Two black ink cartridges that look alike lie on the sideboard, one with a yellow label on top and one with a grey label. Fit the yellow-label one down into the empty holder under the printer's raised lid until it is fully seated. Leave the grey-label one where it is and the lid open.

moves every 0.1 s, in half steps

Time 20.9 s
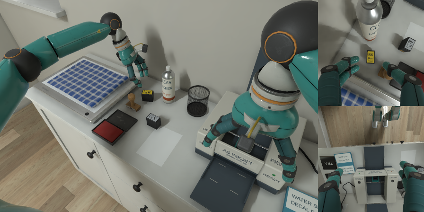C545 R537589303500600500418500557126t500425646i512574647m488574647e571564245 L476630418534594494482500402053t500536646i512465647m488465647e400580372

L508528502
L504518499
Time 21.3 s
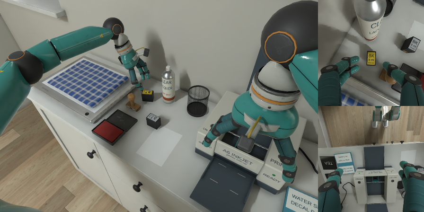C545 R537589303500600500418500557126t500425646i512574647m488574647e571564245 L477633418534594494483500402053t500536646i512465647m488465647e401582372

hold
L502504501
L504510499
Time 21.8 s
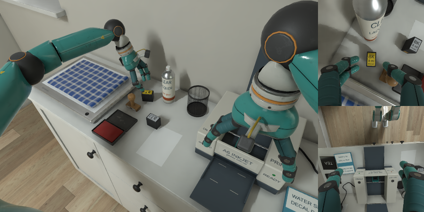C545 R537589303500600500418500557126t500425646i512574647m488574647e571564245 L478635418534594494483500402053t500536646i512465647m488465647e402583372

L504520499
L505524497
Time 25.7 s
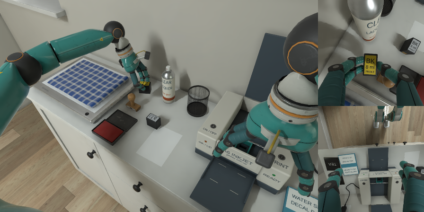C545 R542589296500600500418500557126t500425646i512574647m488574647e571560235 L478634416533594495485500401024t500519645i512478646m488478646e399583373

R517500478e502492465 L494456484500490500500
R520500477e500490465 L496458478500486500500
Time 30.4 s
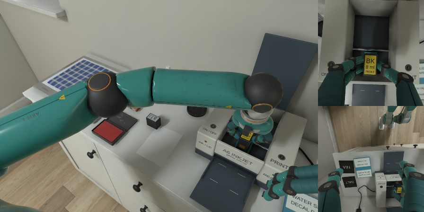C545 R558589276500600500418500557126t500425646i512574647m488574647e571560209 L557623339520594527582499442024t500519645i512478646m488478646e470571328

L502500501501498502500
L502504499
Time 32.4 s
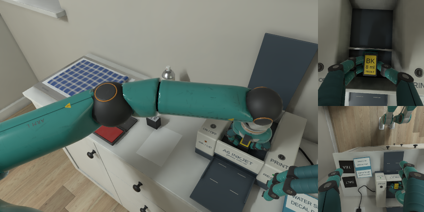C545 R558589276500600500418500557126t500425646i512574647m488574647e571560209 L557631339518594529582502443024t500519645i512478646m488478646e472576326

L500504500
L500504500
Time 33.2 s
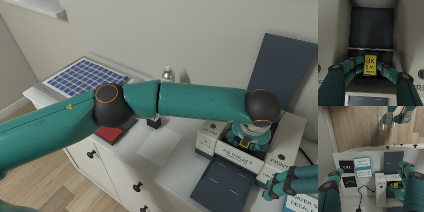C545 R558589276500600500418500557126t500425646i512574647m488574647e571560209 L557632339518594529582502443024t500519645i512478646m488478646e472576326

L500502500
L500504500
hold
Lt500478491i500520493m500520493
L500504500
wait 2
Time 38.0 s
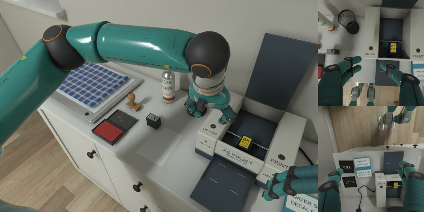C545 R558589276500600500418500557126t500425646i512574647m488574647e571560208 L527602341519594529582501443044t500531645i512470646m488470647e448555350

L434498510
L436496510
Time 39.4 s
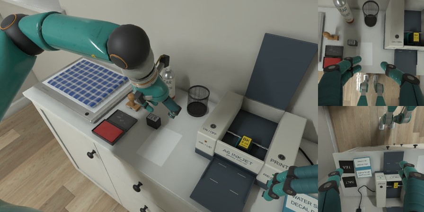C545 R558589276500600500418500557126t500425646i512574647m488574647e571560209 L497600345520594528582500443044t500531645i512470646m488470647e420554364

hold
hold
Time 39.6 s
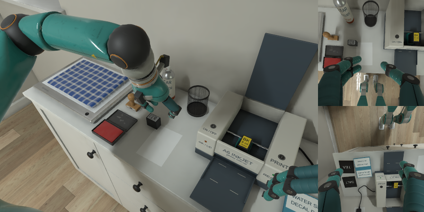C545 R558589276500600500418500557126t500425646i512574647m488574647e571560209 L497600346520594528582500443044t500531645i512470646m488470647e420554364

hold
hold
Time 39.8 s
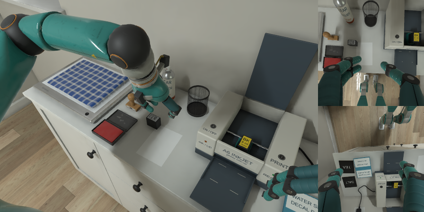C545 R558589276500600500418500557126t500425646i512574647m488574647e571560209 L497600346519594528582500443044t500531645i512470646m488470647e420554364

hold
hold
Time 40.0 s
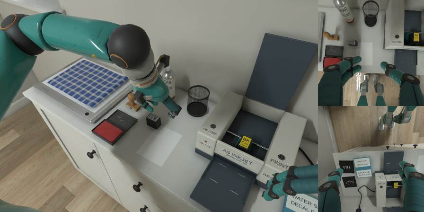C545 R558589276500600500418500557126t500425646i512574647m488574647e571560209 L497600346519594528582500443044t500531645i512470646m488470647e420554364

done
